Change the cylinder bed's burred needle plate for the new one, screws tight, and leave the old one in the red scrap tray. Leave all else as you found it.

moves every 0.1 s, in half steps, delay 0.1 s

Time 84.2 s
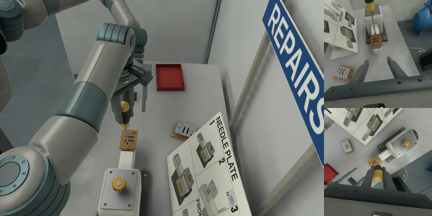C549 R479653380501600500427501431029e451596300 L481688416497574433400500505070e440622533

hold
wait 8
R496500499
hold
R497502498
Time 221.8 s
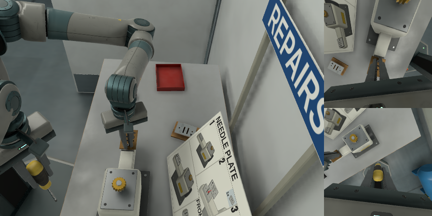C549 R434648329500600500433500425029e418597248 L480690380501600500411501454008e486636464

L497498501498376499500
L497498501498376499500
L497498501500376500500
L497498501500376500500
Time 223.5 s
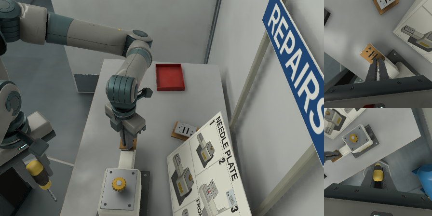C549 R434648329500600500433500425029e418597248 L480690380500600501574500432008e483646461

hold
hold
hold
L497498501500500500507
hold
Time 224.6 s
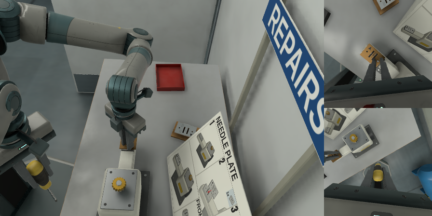C549 R434648329500600500433500425029e418597248 L479690380500600501574501432015e484644461

L499498502500582500500
L497498501500610500500
L497498501500620500500
L499498502500624500500
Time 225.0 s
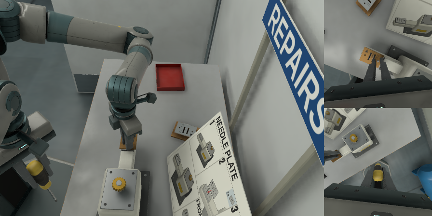C549 R434648329500600500433500425029e418597248 L480690380500600501551501414015e484642462

L499500502500626500500
L500498500500626500500
L498498499500626500500
L498498499500624500500
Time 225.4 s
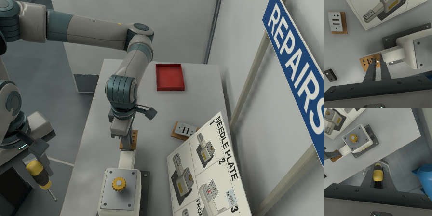C549 R434648329500600500433500425029e418597248 L480690380501600501470501404015e485639463

L497498501500624500500
L497498501500624500500
L499498502500626500500
L499498502500626500500
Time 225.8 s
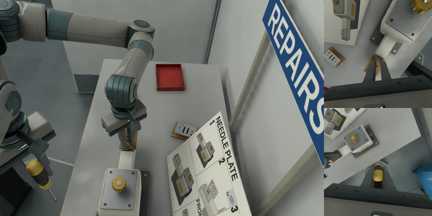C549 R434648329500600500433500425029e418597248 L480690380501600500414501450015e486637463

L499498502500626500500
L497498501500626500500
L498498499500624500500
L498498499500612500500
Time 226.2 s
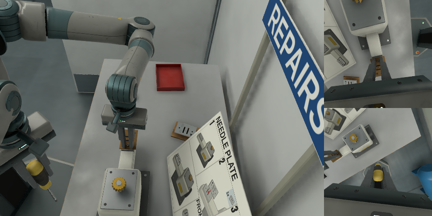C549 R434648329500600500433500425029e418597248 L479690380500600500403500522015e486634464

L499498502500576500500
hold
hold
hold
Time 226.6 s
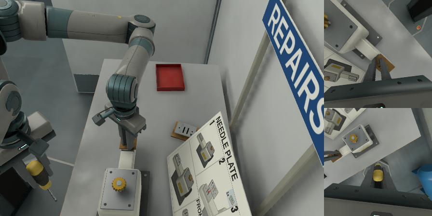C549 R434648329500600500433500425029e418597248 L479690380500600500426500567015e486632464

hold
L497498501498500499494
hold
L497498501500500500497
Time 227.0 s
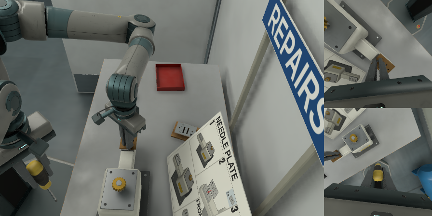C549 R434648329500600500433500425029e418597248 L479690380500600499427501568009e486632465

hold
hold
hold
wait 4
L497498501498488499500
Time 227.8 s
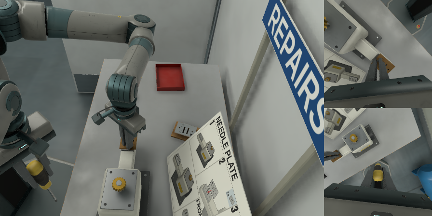C549 R434648329500600500433500425029e418597248 L479690380500600500427500568008e486632464

L497498501498450499500
L497498501500412500500
L499498502500388500500
L499498502500380500500
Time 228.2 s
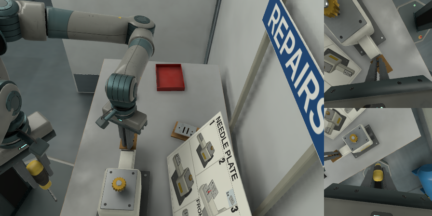C549 R434648329500600500433500425029e418597248 L479690380501600499409501541008e486633465

L499498502500378500500
L499498502500376500500
L499498502500376500500
L498498499500376500500
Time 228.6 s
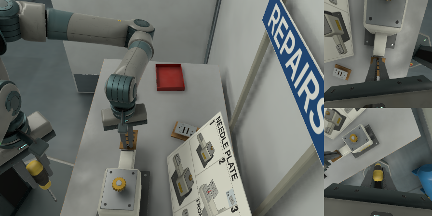C549 R434648329500600500433500425029e418597248 L479690380501600500405501470008e486636464

L498498499500376500500
L498498499500376500500
L497498501498376499500
L497498501498376499500
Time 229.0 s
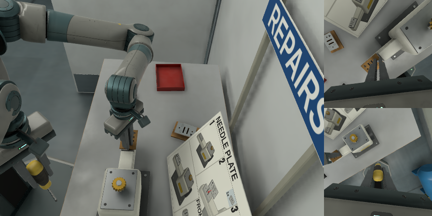C549 R434648329500600500433500425029e418597248 L480690380501600501450501413008e485640462

L497498501498376499500
L497498501500376500500
L497498501500376500500
L497498501500376500500
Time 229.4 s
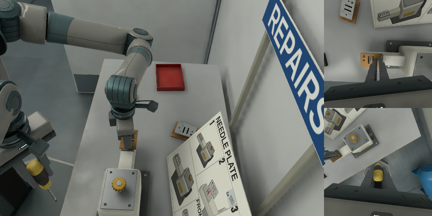C549 R434648329500600500433500425029e418597248 L480690380500600501522501402008e484644461

L497498501498388499500
L497498501498426499500
hold
hold
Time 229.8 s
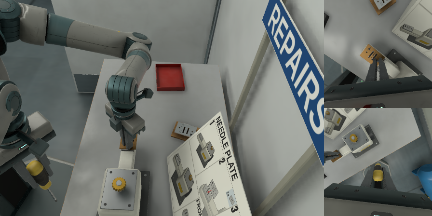C549 R434648329500600500433500425029e418597248 L479690380500600501572500430008e483648460

hold
hold
L497496501e503488502
L497494501500500500500e505484503
Le505486503
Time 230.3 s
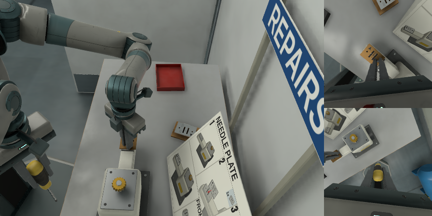C549 R434648329500600500433500425029e418597248 L479690380500600501573500432008e483648460

hold
hold
hold
L497498501500500500507
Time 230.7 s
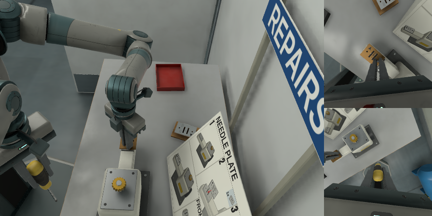C549 R435648329500600500433500425029e418597248 L479690380500600501573500432008e483646461

hold
hold
hold
hold
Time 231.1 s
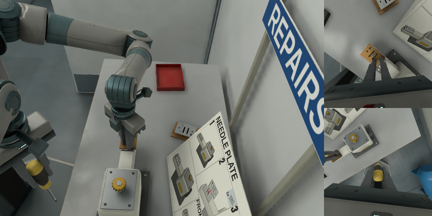C549 R434648329500600500433500425029e418597248 L479690380500600501573500432015e483646461

hold
L499498502500506500500
L499498502500542500500
L499498502500582500500
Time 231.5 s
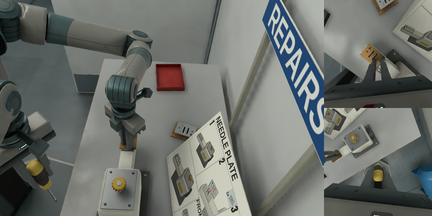C549 R434648329500600500433500425029e418597248 L479690380500600501572500430015e483646461

L499498502500610500500
L497498501500620500500
L499498502500624500500
L499498502500626500500
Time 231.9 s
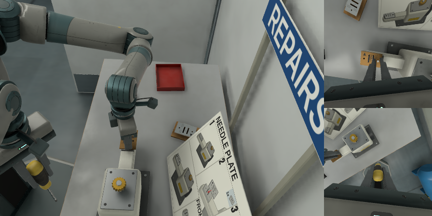C549 R434648329500600500433500425029e418597248 L480690380501600500517500401015e484643462

L500498500500626500500
L498498499500624500500
L498498499500624500500
L497498501500624500500
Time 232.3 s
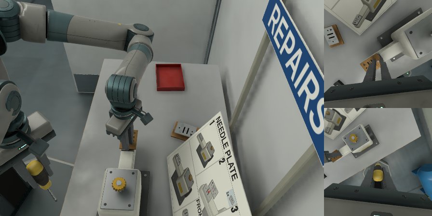C549 R434648329500600500433500425029e418597248 L480690380501600500445500416015e485640463

L497498501500626500500
L497500501500626500500
L499498502500626500500
L499498502500626500500
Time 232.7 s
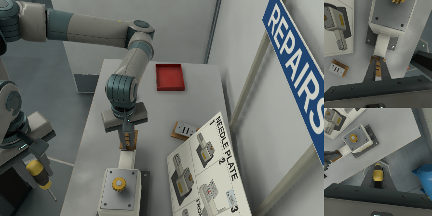C549 R434648329500600500433500425029e418597248 L479690380500600500403500476015e485637464

L499498502500626500500
L499498502500624500500
L499498502500612500500
L497498501498576499500
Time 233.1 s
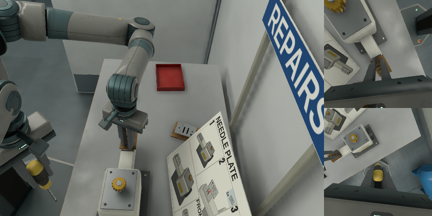C549 R434648329500600500433500425029e418597248 L479690380500600500412500548015e486635464

hold
hold
hold
hold
